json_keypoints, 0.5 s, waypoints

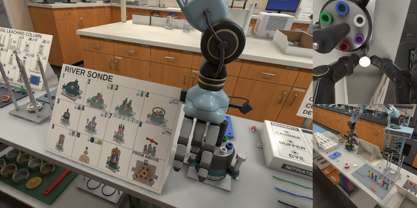R 400 -506 131, 0 0 -100, -97 24 0, 19, tips 0 -22 175, 30 105 172, 0 20 178, -30 96 176. Base. Camera 3 -413 480, 86 6 -51, 11 -99 6
{"arm": {"points": [399.7, -506.4, 251.2, 418.5, -510.6, 131.2, 381.0, -501.2, 131.2], "thumb": [0.0, -22.2, 175.4], "index": [30.3, 105.3, 172.1], "middle": [0.0, 19.8, 177.6], "ring": [-30.3, 96.4, 175.6]}, "base": [0.0, 0.0, 0.000]}

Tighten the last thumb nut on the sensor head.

{"arm": {"points": [400.1, -506.2, 252.1, 411.4, -510.0, 132.1, 389.0, -501.4, 132.1], "thumb": [0.0, -20.2, 174.4], "index": [30.3, 107.8, 170.5], "middle": [0.0, 16.8, 176.6], "ring": [-30.3, 94.4, 176.6]}, "base": [0.4, -0.1, 0.000]}
